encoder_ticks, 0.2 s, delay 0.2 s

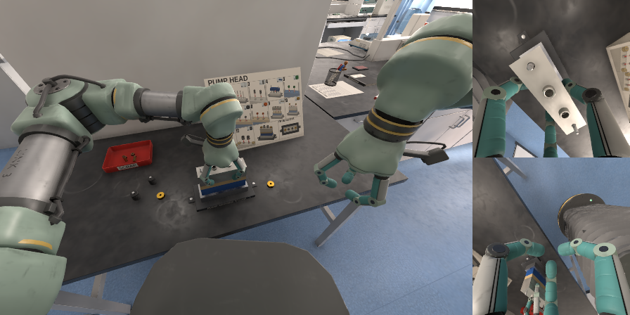R joints 102 49 -70 133 -113 133 81, 328 -207 1031, 0 0 -100, -76 65 0, 24, tips 0 -20 132, 18 10 133, -17 10 132. L joints 98 23 -90 117 -128 114 75, 437 67 935, 15 6 -99, 93 32 16, 58, tips 0 28 152, 34 -23 147, -35 -23 147. Torso joints 297. Base. Head 3 45. Camera 107 4 1334, 70 4 -71, 5 -100 0
3206,2600,1253,3567,767,3556,2975,24,0,-20,132,18,10,133,-17,10,132,3164,2312,1020,3376,591,3342,2901,58,0,28,152,34,-23,147,-35,-23,147,297,0,0,2048,2082,2560

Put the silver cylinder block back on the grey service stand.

3206,2600,1253,3567,767,3556,2975,24,0,-20,132,18,10,133,-17,10,132,3165,2315,1019,3376,593,3344,2899,63,0,34,149,41,-25,147,-41,-24,147,297,0,0,2048,2082,2560
